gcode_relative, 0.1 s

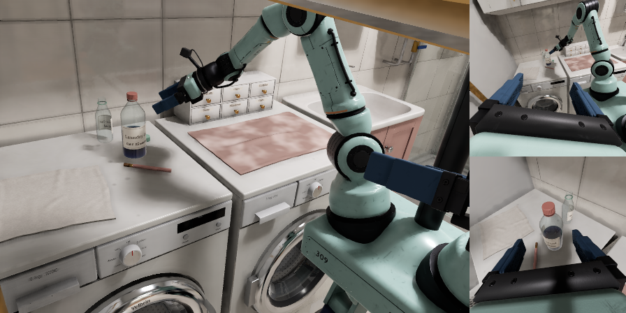R 206 -685 188, 68 -50 -53, -59 -81 1, 94. L 304 97 395, -6 -98 -20, -93 13 -33, 94. Camera 660 251 582, -55 -69 -48, -81 58 9

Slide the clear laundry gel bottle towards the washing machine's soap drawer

T1 G91 G1 X3.3 Y-3.3 Z-4.7 A0.2 B0.1 C-0.7 S94.0
